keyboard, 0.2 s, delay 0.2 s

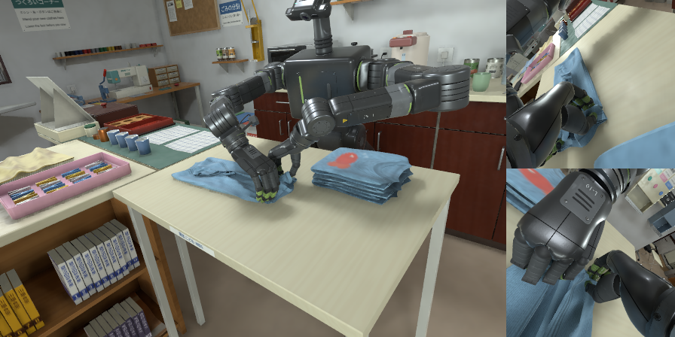R -10 386 704, 2 100 -3, 75 -4 -66, 4, tips 16 43 121, 21 62 125, 4 61 124, -13 60 122, -28 62 109. L 54 388 790, -3 100 2, 79 4 -61, 5, tips 16 -41 121, 21 -61 124, 4 -62 124, -13 -60 121, -28 -62 109. Base. Camera 404, -4 40 91, 99 11 0

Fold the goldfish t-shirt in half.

R> a1 w1 x4 middle 0 -1 0 L> a1 w1 x5 thumb -1 -1 0
